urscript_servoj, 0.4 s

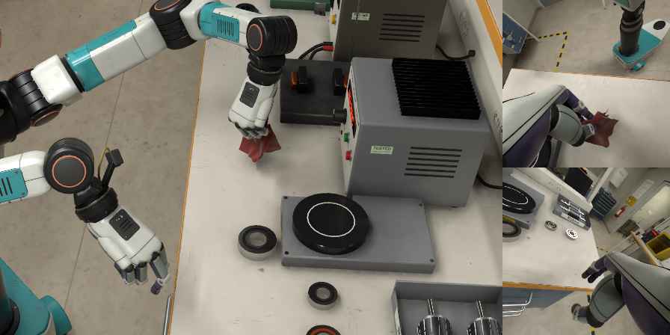R joints 139 15 -97 76 -88 72 -131, 670 49 121, 1 1 -100, 96 26 1, 50, tips 15 15 122, 24 80 123, 6 80 123, -9 31 78, -18 32 70. L joints -19 116 56 78 119 -106 -72, 507 459 103, -2 44 -90, -6 90 44, 0, tips 16 -39 122, 24 -51 120, 5 -49 123, -8 -29 64, -17 -31 57. Torso joints 135. Camera 1336 -419 1075, -51 54 -67, 69 72 5
servoj([2.4209, 0.2658, -1.6923, 1.3339, -1.5353, 1.2614, -2.2892]) # right
rq_move(119) # right
set_thumb([0.015, 0.015, 0.122]) # right
set_index([0.024, 0.080, 0.123]) # right
set_middle([0.006, 0.080, 0.123]) # right
set_ring([-0.009, 0.031, 0.078]) # right
set_little([-0.018, 0.032, 0.070]) # right
servoj([-0.3331, 2.0209, 0.9830, 1.3661, 2.0695, -1.8586, -1.2650]) # left
rq_move(255) # left
set_thumb([0.016, -0.039, 0.122]) # left
set_index([0.024, -0.051, 0.120]) # left
set_middle([0.005, -0.049, 0.123]) # left
set_ring([-0.008, -0.029, 0.064]) # left
set_little([-0.017, -0.031, 0.057]) # left
set_torso([0.135])

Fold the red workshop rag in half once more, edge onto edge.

set_thumb([0.015, 0.016, 0.122]) # right
set_index([0.024, 0.079, 0.123]) # right
set_little([-0.018, 0.032, 0.071]) # right
servoj([-0.3360, 2.0234, 0.9834, 1.3559, 2.0695, -1.8658, -1.2968]) # left
set_thumb([0.018, -0.061, 0.112]) # left
set_index([0.021, -0.040, 0.115]) # left
set_middle([0.005, -0.038, 0.117]) # left
set_ring([-0.008, -0.028, 0.063]) # left
set_little([-0.016, -0.031, 0.057]) # left
